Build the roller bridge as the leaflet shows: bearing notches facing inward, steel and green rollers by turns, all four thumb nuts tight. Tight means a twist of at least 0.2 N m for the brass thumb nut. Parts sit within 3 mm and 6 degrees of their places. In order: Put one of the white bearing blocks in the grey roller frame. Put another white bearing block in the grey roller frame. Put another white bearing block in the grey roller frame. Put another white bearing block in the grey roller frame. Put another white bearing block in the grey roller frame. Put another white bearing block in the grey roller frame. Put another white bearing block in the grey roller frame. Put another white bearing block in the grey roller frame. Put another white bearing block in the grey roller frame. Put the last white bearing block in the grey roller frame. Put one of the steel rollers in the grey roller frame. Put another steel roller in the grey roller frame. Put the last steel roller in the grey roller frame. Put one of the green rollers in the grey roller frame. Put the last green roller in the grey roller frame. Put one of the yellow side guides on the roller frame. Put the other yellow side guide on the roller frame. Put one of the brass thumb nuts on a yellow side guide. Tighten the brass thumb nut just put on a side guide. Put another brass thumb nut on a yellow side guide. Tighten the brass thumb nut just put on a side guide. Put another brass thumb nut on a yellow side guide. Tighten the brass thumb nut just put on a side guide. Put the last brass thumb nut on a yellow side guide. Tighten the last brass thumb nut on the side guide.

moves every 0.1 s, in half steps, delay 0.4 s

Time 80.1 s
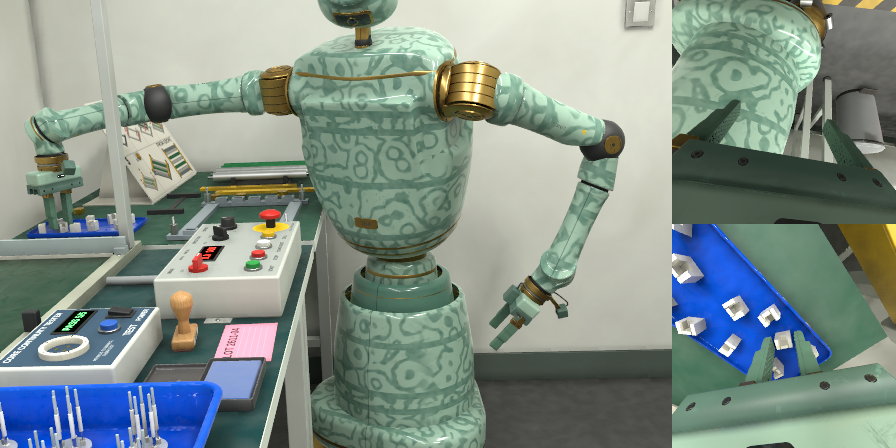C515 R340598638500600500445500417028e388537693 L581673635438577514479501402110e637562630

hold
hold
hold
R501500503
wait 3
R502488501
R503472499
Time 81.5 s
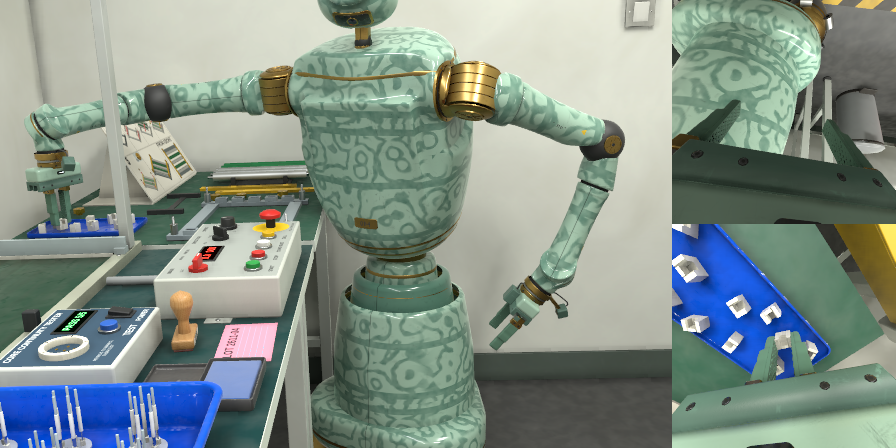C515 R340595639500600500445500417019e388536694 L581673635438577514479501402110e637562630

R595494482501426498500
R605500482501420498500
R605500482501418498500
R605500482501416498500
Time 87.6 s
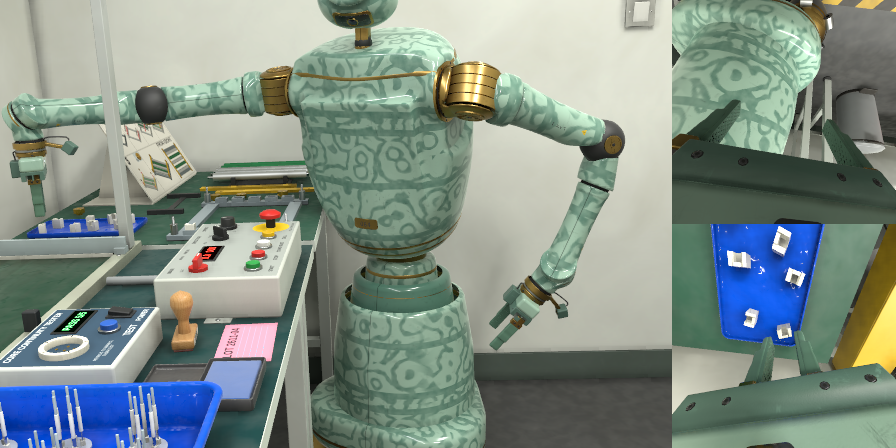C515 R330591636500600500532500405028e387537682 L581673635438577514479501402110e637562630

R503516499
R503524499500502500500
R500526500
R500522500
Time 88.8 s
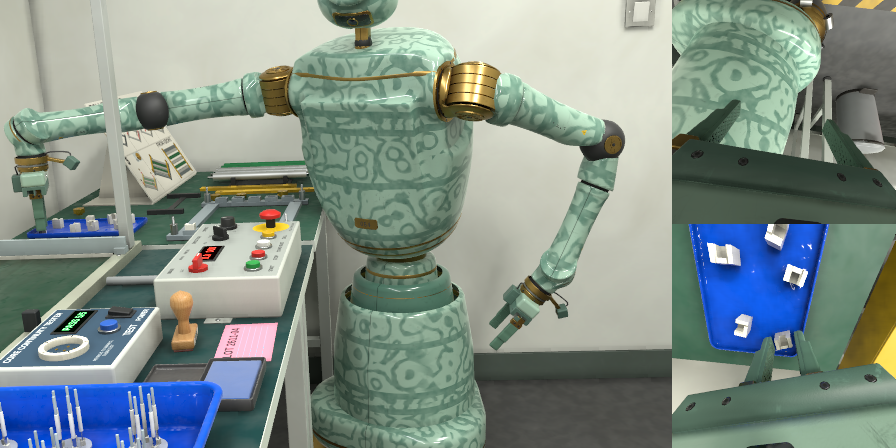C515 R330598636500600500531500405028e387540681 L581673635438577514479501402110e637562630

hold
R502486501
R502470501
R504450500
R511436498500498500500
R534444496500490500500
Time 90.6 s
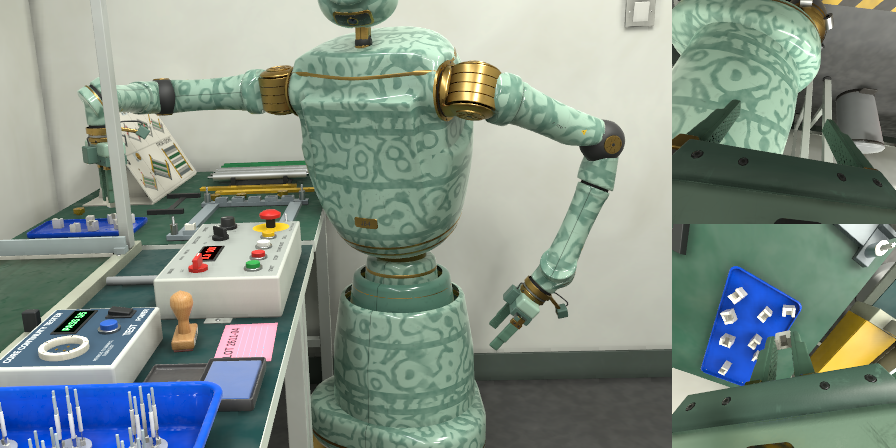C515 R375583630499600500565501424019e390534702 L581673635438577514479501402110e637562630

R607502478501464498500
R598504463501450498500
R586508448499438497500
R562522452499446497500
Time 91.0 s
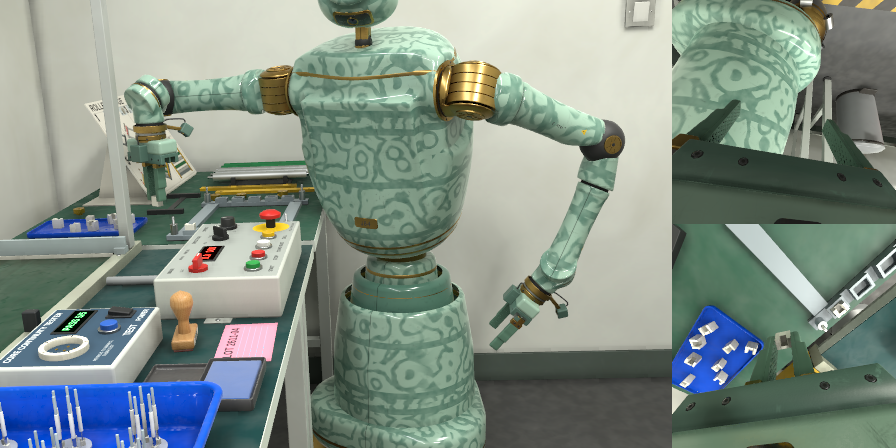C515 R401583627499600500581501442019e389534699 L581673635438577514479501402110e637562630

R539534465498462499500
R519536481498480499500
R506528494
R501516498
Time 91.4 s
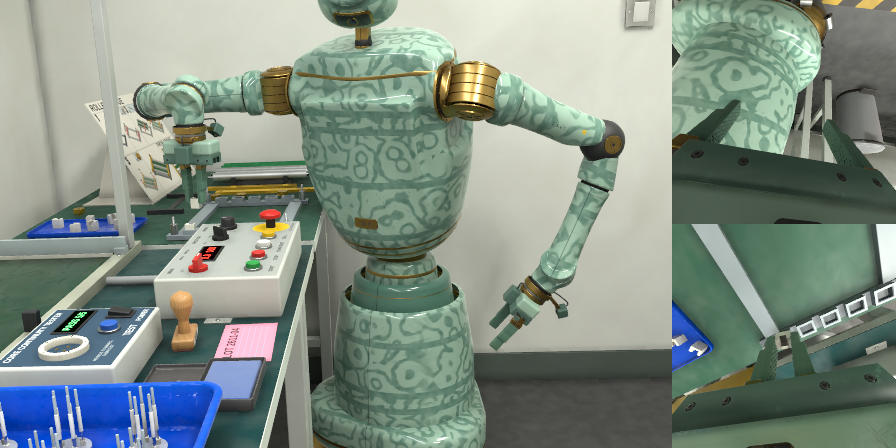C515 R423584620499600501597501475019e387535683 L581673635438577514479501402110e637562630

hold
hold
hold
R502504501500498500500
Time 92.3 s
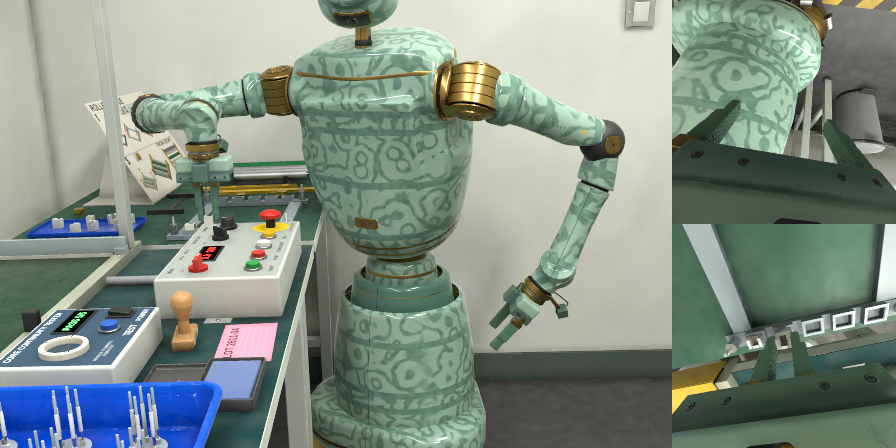C515 R428592615500600500600500493019e388541676 L581673635438577514479501402110e637562630

R502510501
R502506501
hold
hold
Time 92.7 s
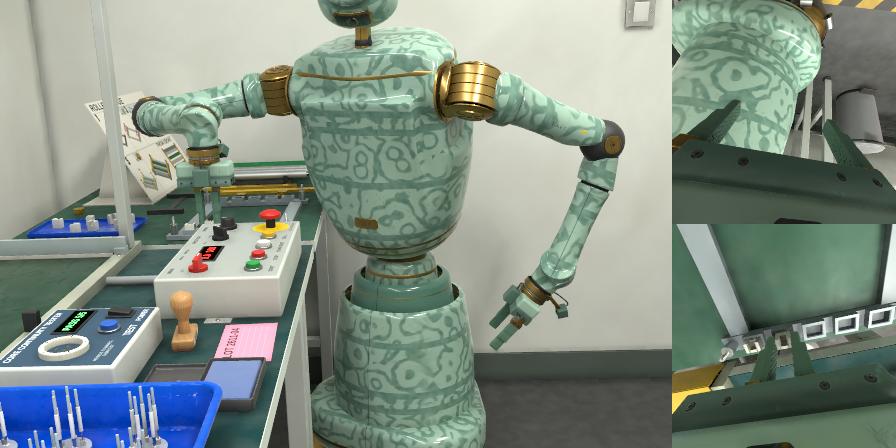C515 R428595615500600500600500494019e388543676 L581673635438577514479501402110e637562630

R502504501500500500514
R502504501500500500508
R500502500
hold
R500488500
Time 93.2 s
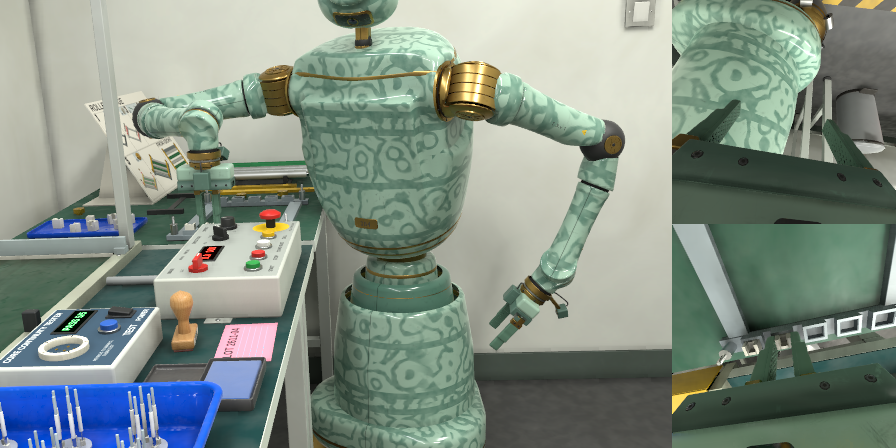C515 R428596615500600500600500494019e388544676 L581673635438577514479501402110e637562630

R500470500
R491458503500510500500
R477456509500522500504
R460466515501540498500
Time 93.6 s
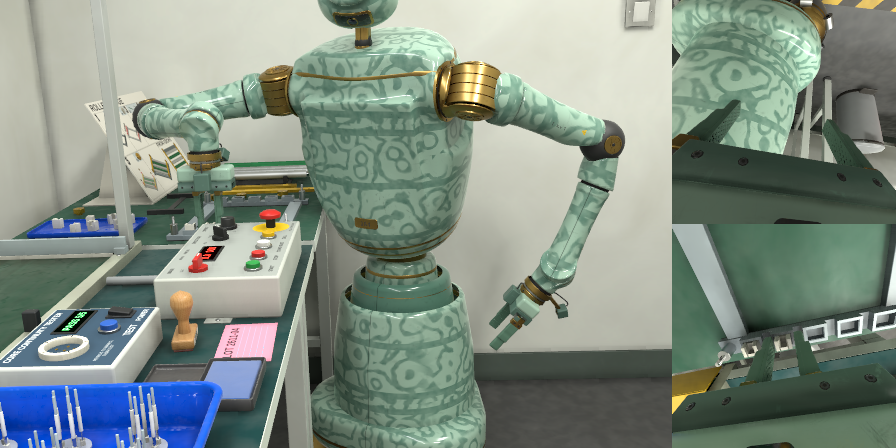C515 R429597615500600500600500494027e388544676 L581673635438577514479501402110e637562630

R438484522501562498497
R425498528500576500500
R418500531502582501500
R416498531502584501500
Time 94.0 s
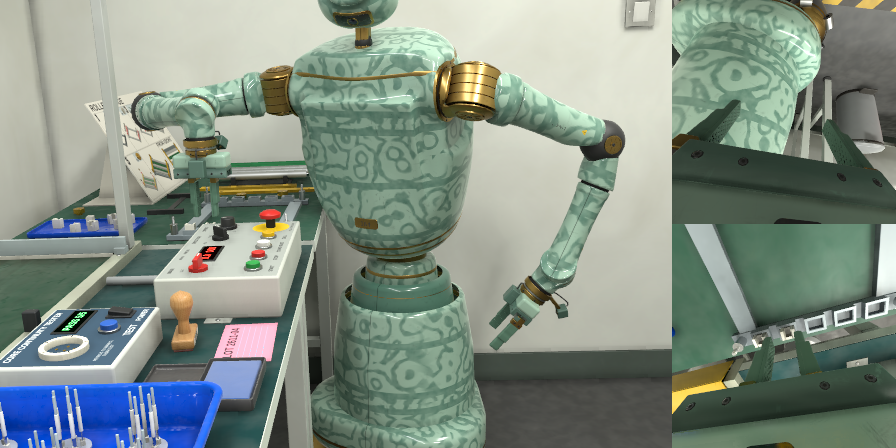C515 R426589616500600500599500485031e387539678 L581673635438577514479501402110e637562630

R417498532499586502500
R417498532499586502500
R416498531502584501500
R417498530502584501500
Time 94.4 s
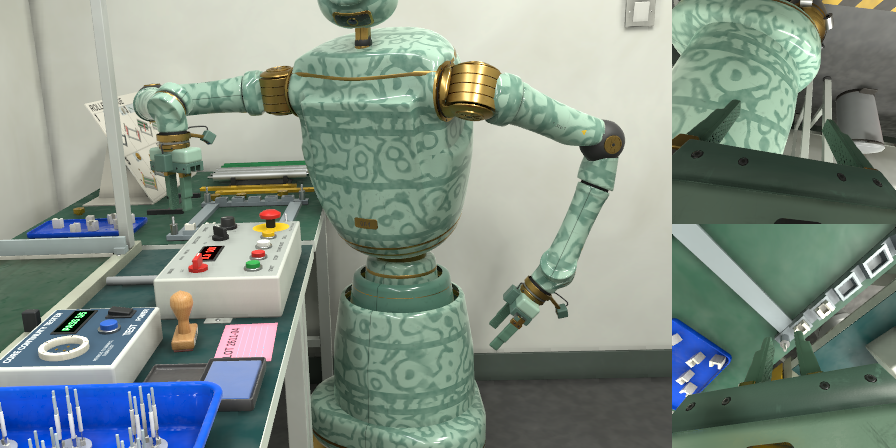C515 R410587621500600500577500436028e387536690 L581673635438577514479501402110e637562630

R418500531500584500500
R417500532499584502500
R416500534501584503500
R417500532502584501500
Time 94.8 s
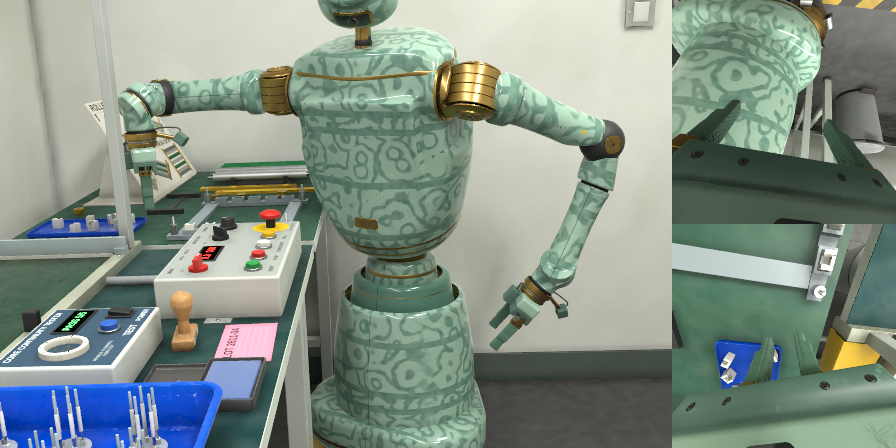C515 R391587628500600500521500402028e389534701 L581673635438577514479501402110e637562630

R418498531502584501500
R417498530501584503500
R415498529499586502500e497492491
R415500529499586502500
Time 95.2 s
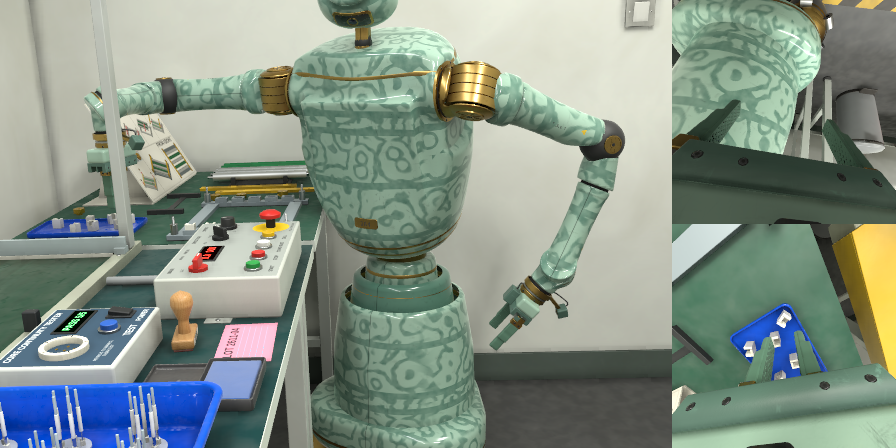C515 R372587635500600500457500410028e391533706 L581673635438577514479501402110e637562630

R417498530501584503500
R425500528502574501500
R439500520502560501500
R458508513501542503500
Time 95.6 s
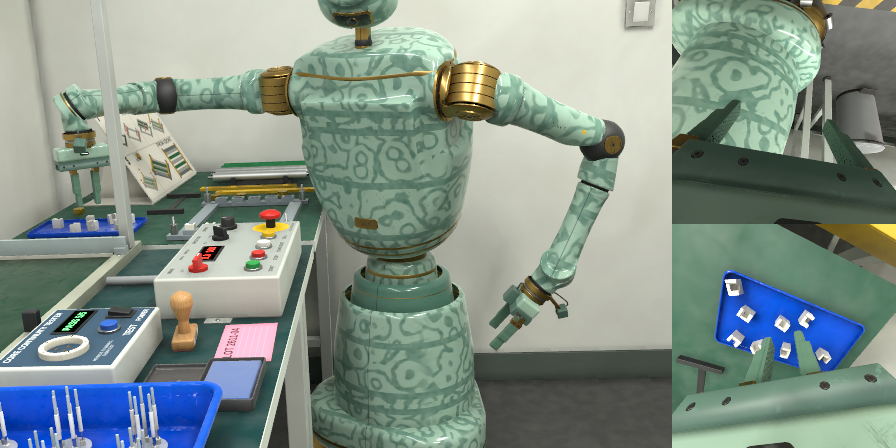C515 R353587643501600500411501455028e390533705 L581673635438577514479501402110e637562630

R478522508501520503500
R492524502499508502500
hold
hold
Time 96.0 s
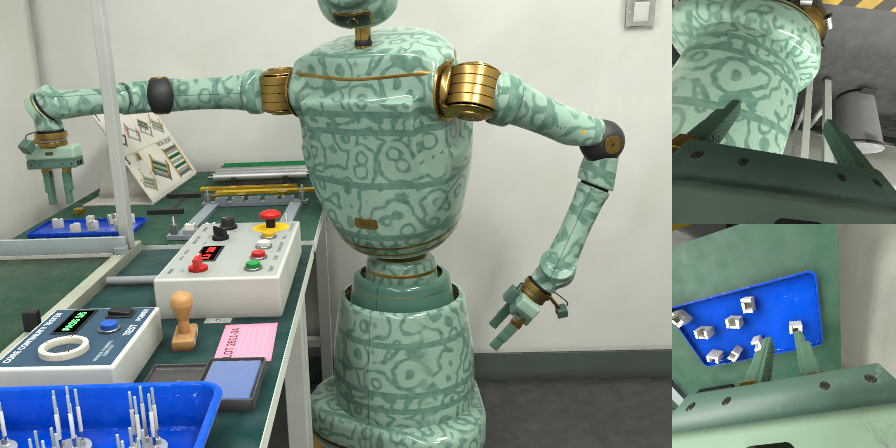C515 R337587649501600500401501511028e389532699 L581673635438577514479501402110e637562630

hold
R501508503502496501500
R501518503
R501524503500496500500
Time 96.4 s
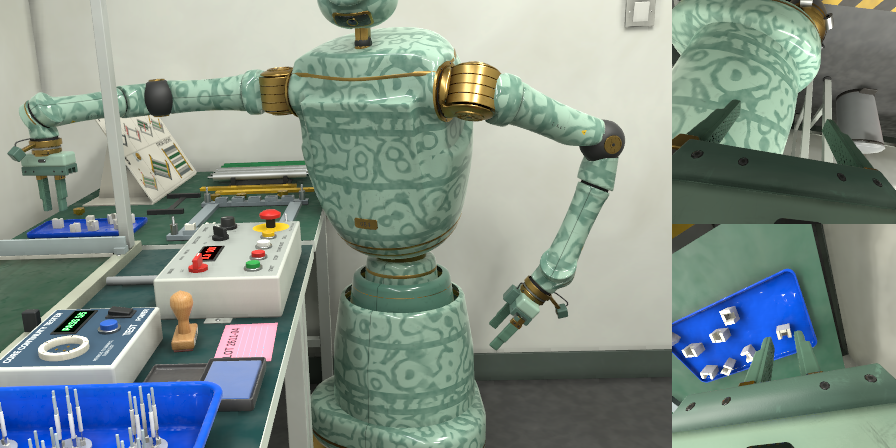C515 R334591650500600500402500521028e388534697 L581673635438577514479501402110e637562630

R500526500
R500522500
R500516500
R502508501
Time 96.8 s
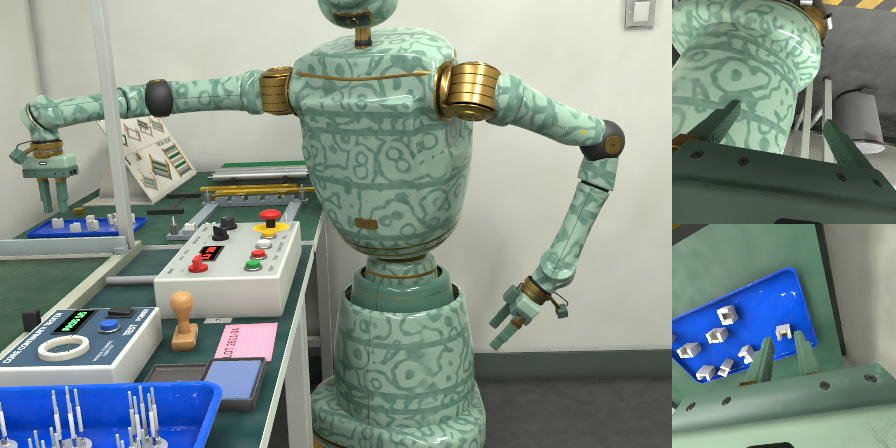C515 R334593650500600500402500520028e388534697 L581673635438577514479501402110e637562630

hold
hold
R500498500500500500482
R500500500
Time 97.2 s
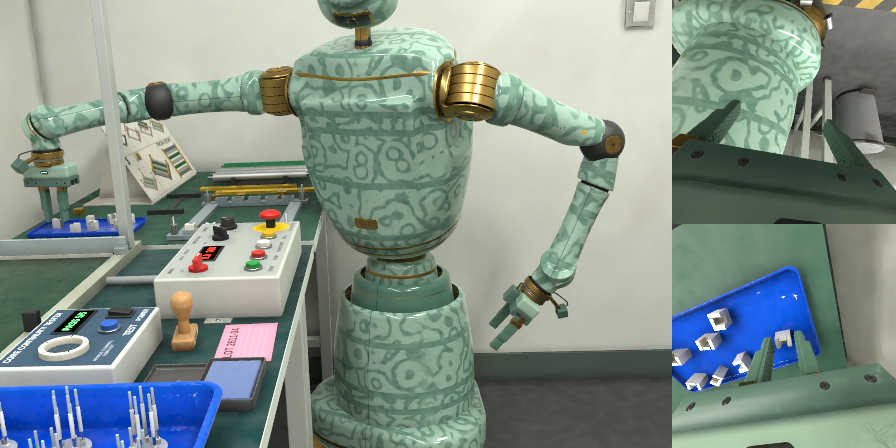C515 R334598650500600500402500518028e388536697 L581673635438577514479501402110e637562630

hold
hold
hold
hold
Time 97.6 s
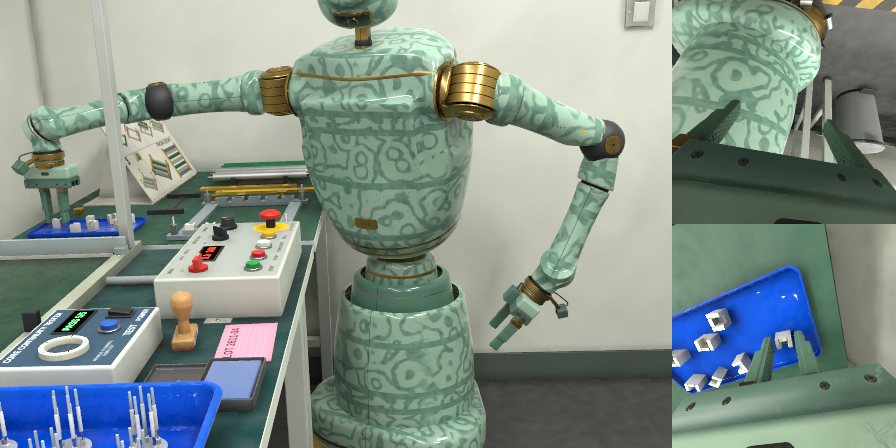C515 R334598650500600500402500518020e388536697 L581673635438577514479501402110e637562630

R500488500
R500472500
R504452500
R510440499
R530446491
R551460483
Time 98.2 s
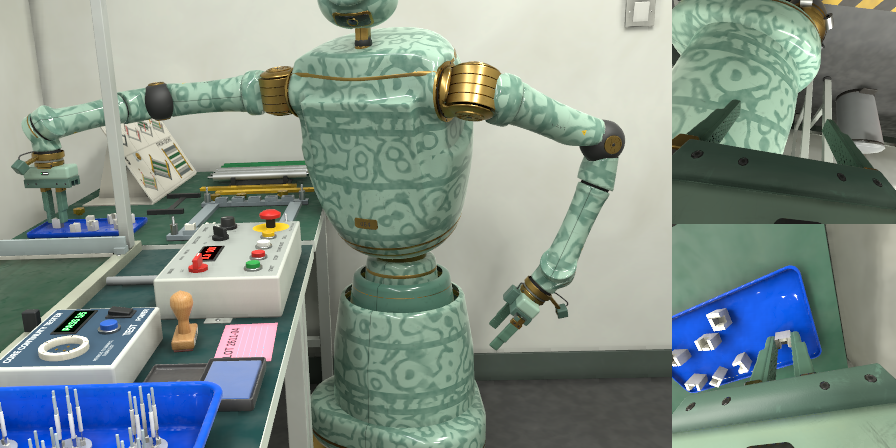C515 R334597650500600500402500518019e388535697 L581673635438577514479501402110e637562630

R576478475500498500500
R596494469501496498500
R606500464499496497500
R609500463499496497500
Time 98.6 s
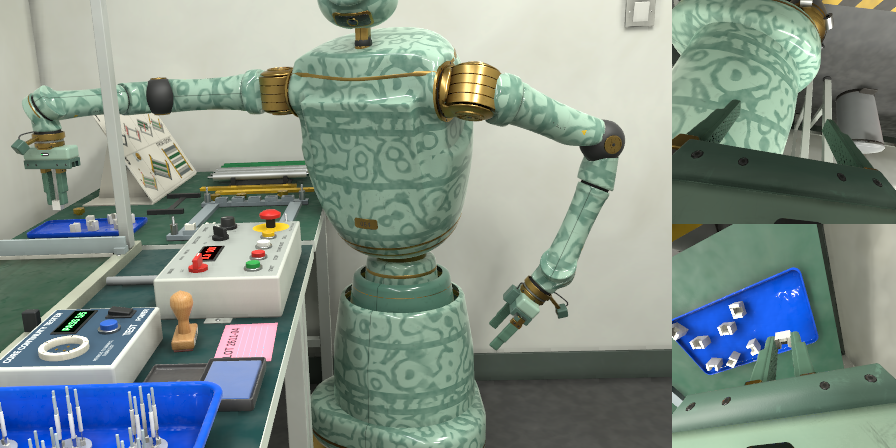C515 R337586649499600500402499518019e389533700 L581673635438577514479501402110e637562630

R611502464499496497500e501492506
R612502463500496496500
R610500461499496497500
R610500461499496497500
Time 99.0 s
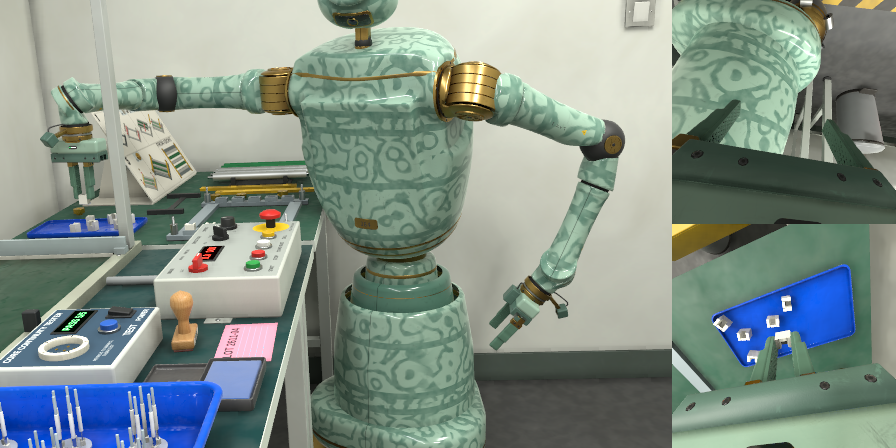C515 R356583643498600500401499516019e391532706 L581673635438577514479501402110e637562630

R611500460
R613502461501496498500
R613502461501496498500
R612502463499496497500
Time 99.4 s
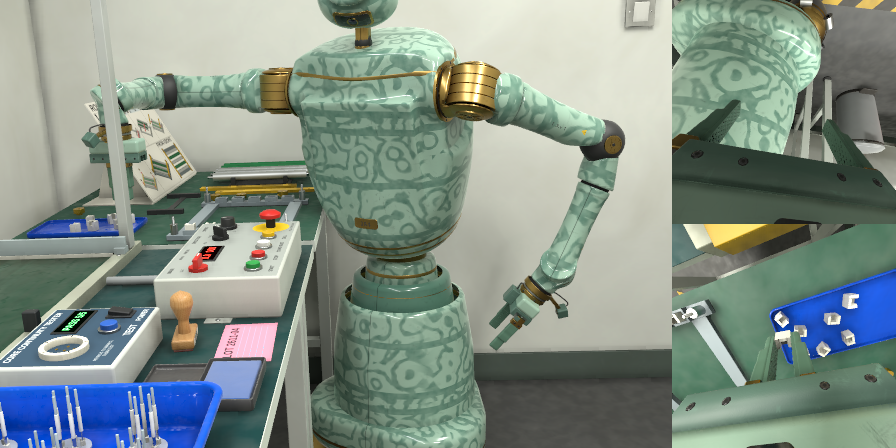C515 R380583635499600500401499513019e391531706 L581673635438577514479501402110e637562630

R612502463499496497500
R612502463499496497500
R604500464
R590498470499496497500
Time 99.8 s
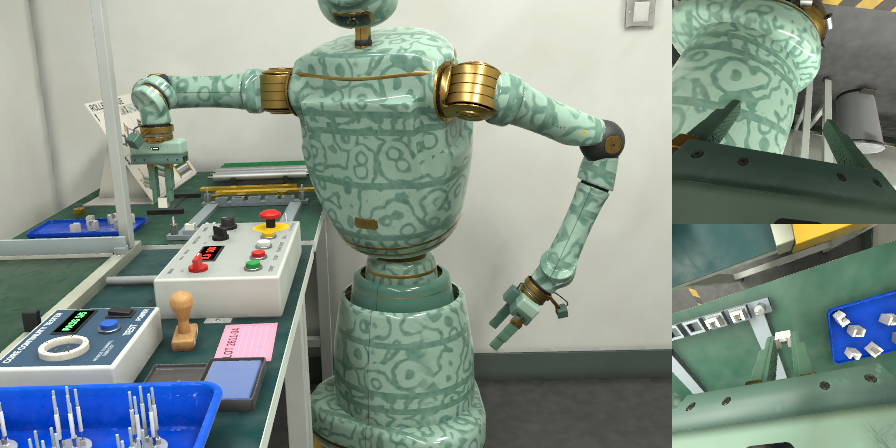C515 R405583626499600500401499511019e388530696 L581673635438577514479501402110e637562630

R565500480
R541500488
R520500494
hold
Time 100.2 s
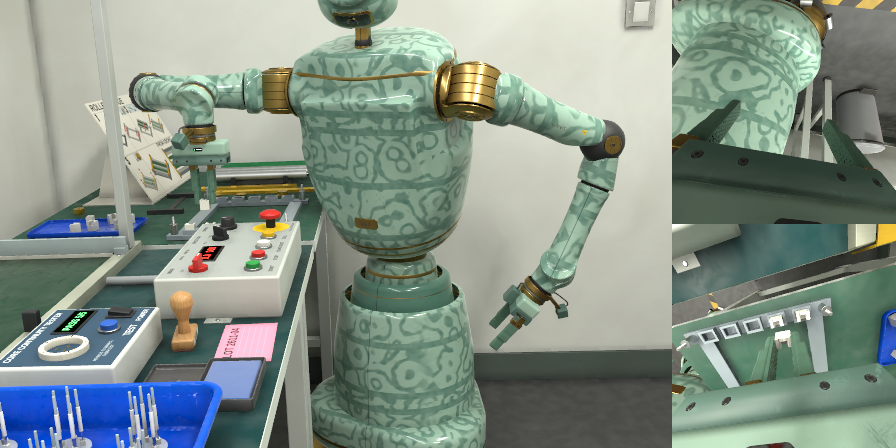C515 R428584618499600500400499508019e387529677 L581673635438577514479501402110e637562630

hold
hold
R501500498 B500500499
R502500494500498500500 B499501496
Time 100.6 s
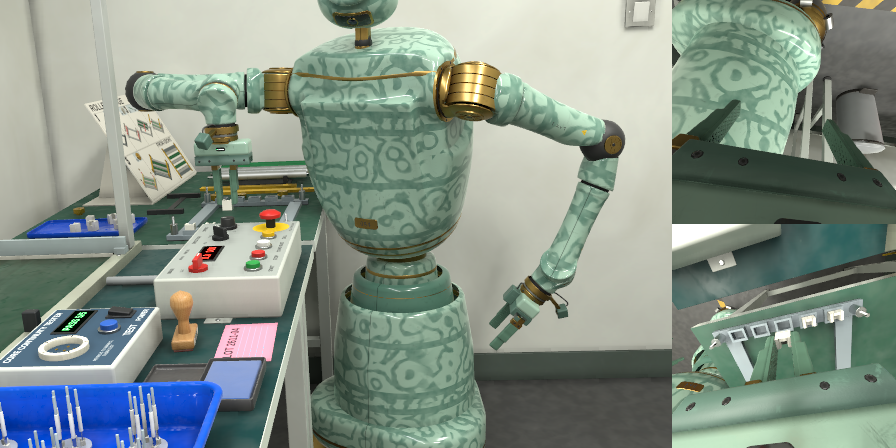C515 R438584615500600500400500507019e388527667 L581673635438577514479501402110e637562630

R502500489500496500500 B499501493
R504498486500496500500 B498502490
R505498482500494500500 B498503486
R507498478499492502500 B498503483
R507500474499492502500 B497504481
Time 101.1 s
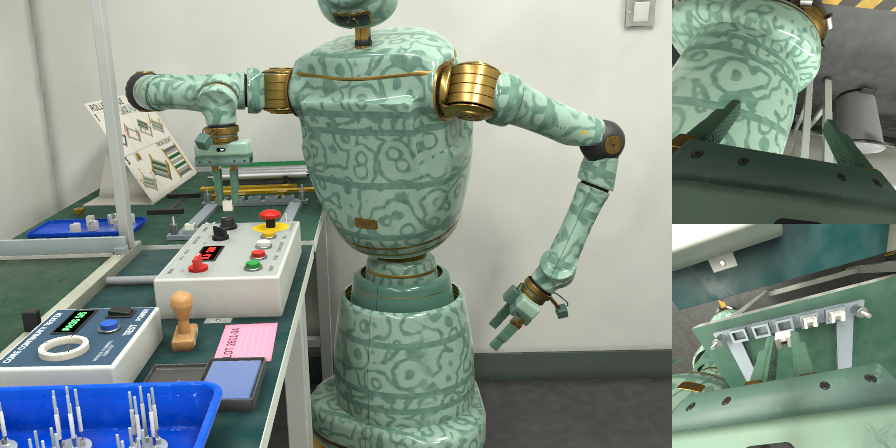C515 R438584615500600500400500507019e389528667 L581673634438577514479501402110e637562630

R507500474500492500500 B496504480
R508498472500492500500 B496504479
R508500472500492500500 B497504479
R508500472498492499500 B497504480
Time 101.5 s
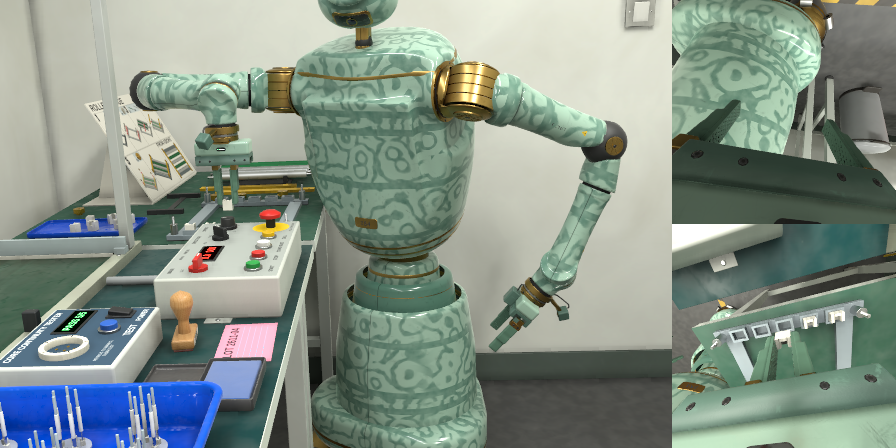C515 R438584615500600500400500506019e391527669 L581673632438577517475501403110e637562625

R507498474498494499500 B497504481
R507498478500494500500 B497504482
R505500482500494500500 B498503485
R504500486500494500500 B498502488
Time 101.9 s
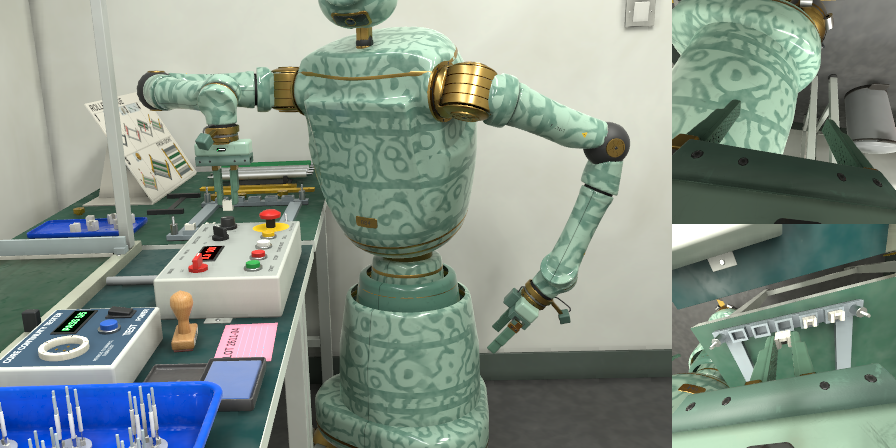C515 R438584615500600500400500506019e394528671 L580673630440577520469501405110e636562619

R502498489 B498502492
R502498494 B499501496
hold
hold
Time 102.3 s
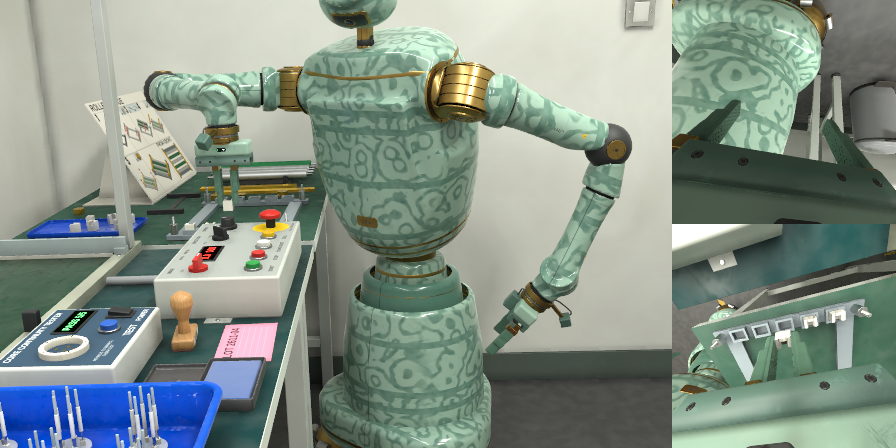C515 R438584615500600500400500507019e397528674 L580673627441577524464501407110e635562614

hold
hold
R500504500
R499512502
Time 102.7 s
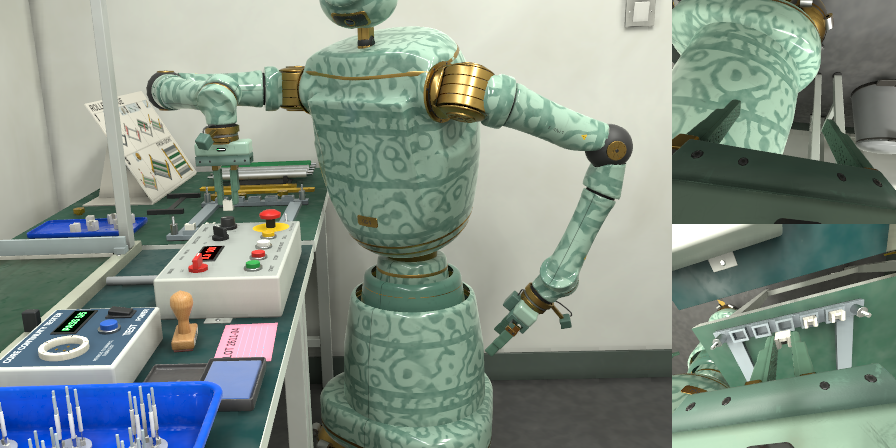C515 R438584615500600500400500507019e398528675 L580673627441577525462501407110e634562612

R501524503
R501534503
R501534503
R501528503
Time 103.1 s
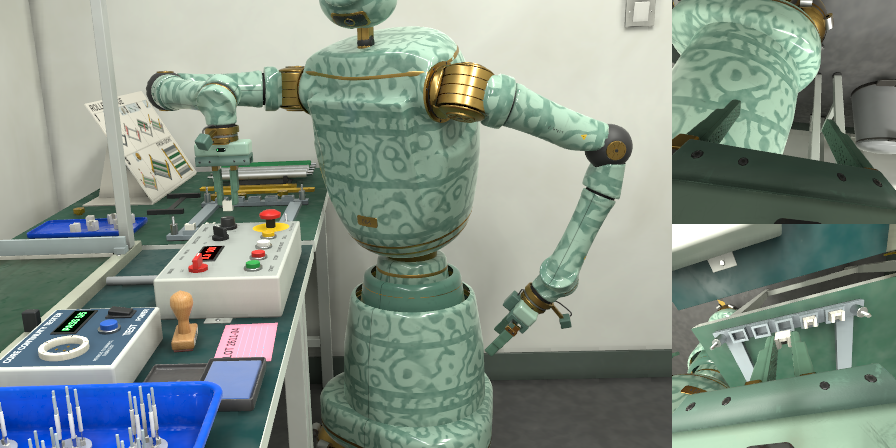C515 R438584615500600500400500507019e398528675 L580673627441577525462501407110e634562612

R501518503
R500512500
R500512500
R500516500
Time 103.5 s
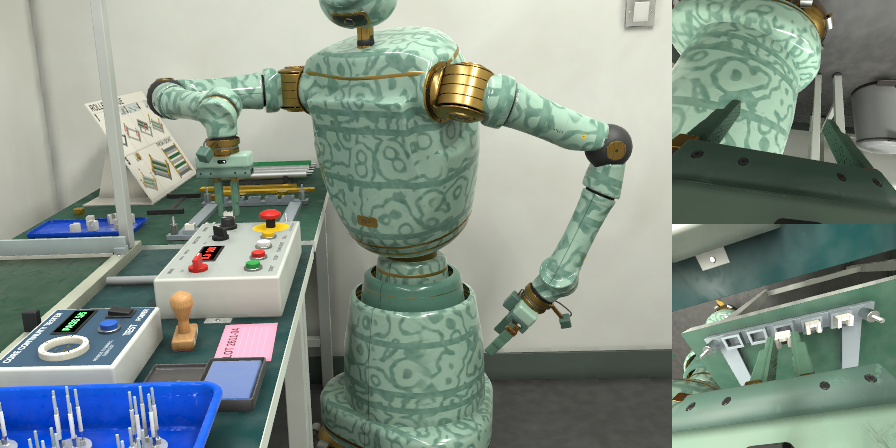C515 R438591616500600500400500507019e398533675 L580673627441577525462501407110e634562612

R500518500
R500520500
R500518500
hold
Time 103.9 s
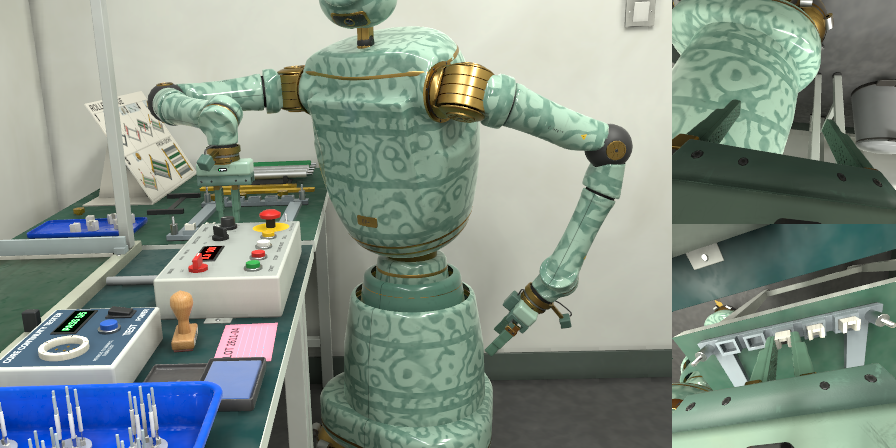C515 R438594616500600500400500507019e398535675 L580673627441577525462501407110e634562612

hold
hold
R500504500500500500515
R500504500500500500508
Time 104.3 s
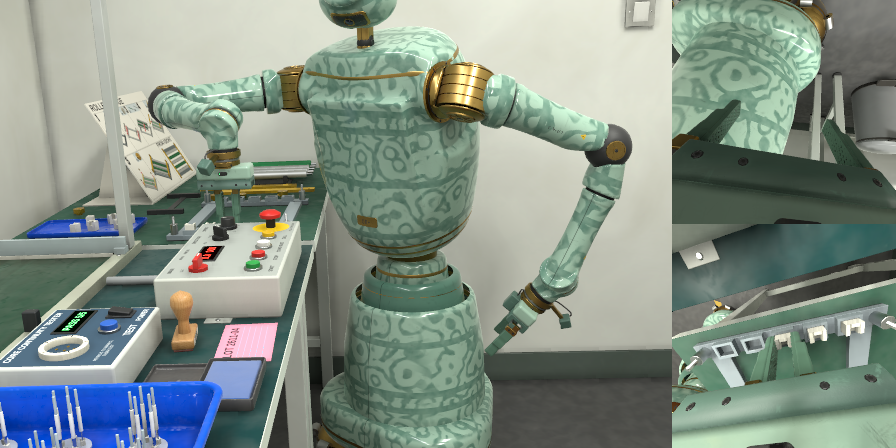C515 R438596616500600501400500507019e398536675 L580673627441577525462501407110e634562612

hold
hold
R500490500
R500472500
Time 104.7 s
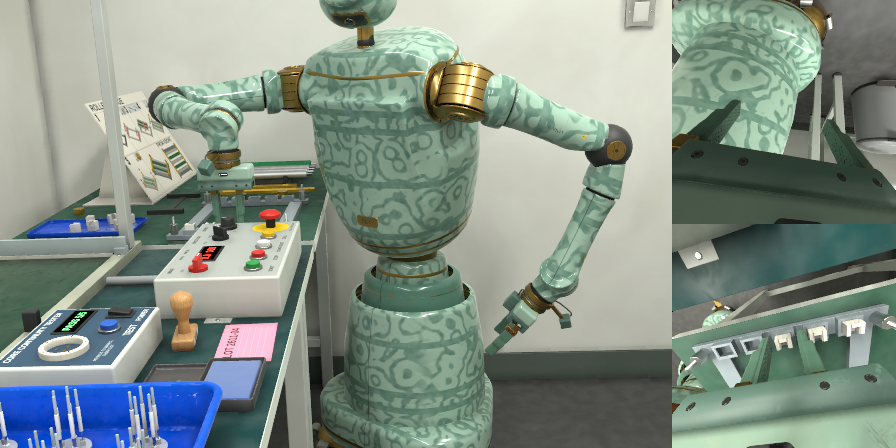C515 R438597616500600500400500507034e398537675 L580673627441577525462501407110e634562612

R491456503500496500500
R473452509500486500504
R446464513500474500500
R418484521500464500500
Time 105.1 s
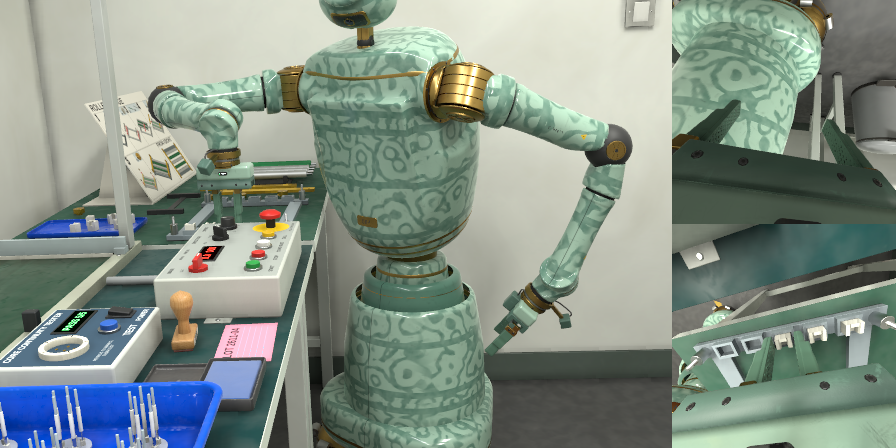C515 R438595616500600500400500507027e398536675 L580673627441577525462501407110e634562612

R398496525500456500497
R387500527500450500500
R383500527500448500500
R385500528501448503500
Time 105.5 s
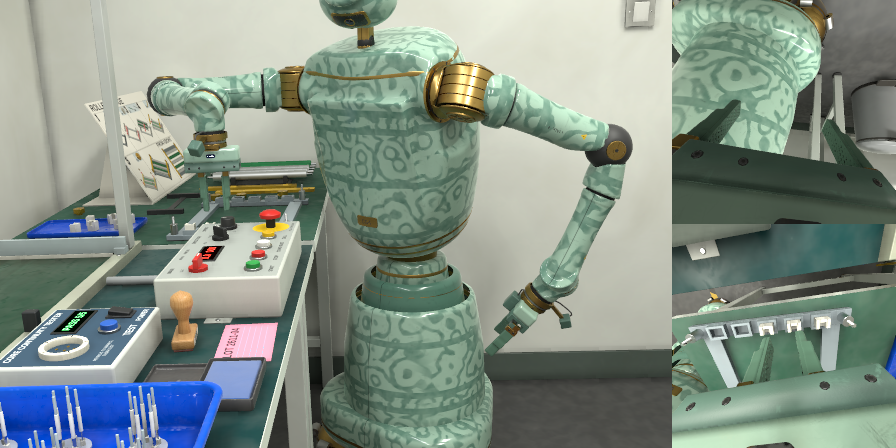C515 R429587618500600500400500493031e397531680 L580673627441577525462501407110e634562612

R388500530501448503500
R388500530499448502500
R386500529499448502500
R385502528499448502500
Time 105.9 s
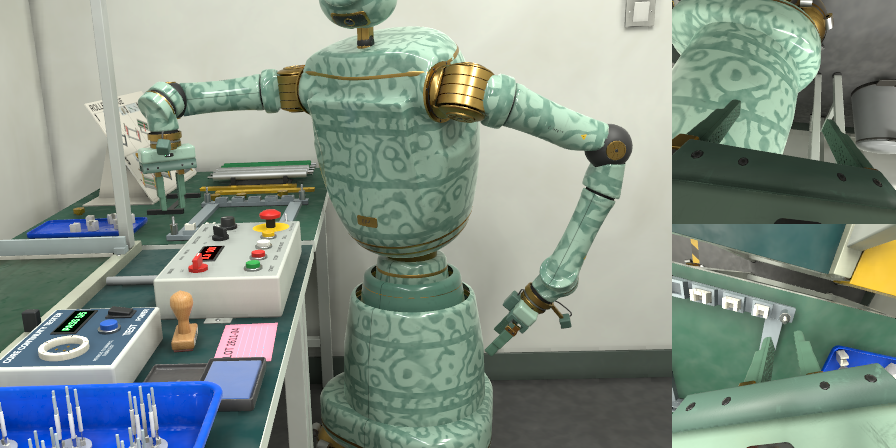C515 R404587623501600500410501456028e396535693 L580673627441577525462501407110e634562612

R385502528501450503500
R385502528501450503500
R397502524501454503500
R417500518499462502500
